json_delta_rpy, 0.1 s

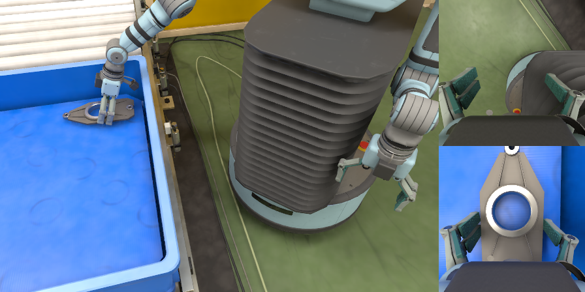R 285 -619 301, 26 -27 -93, -73 -68 -1, 112. L 266 212 422, 0 0 -100, 0 -100 0, 120. Camera 799 131 1011, -59 -34 -73, -51 86 1

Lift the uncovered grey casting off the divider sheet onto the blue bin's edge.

{"right": {"grip": 0.70}}
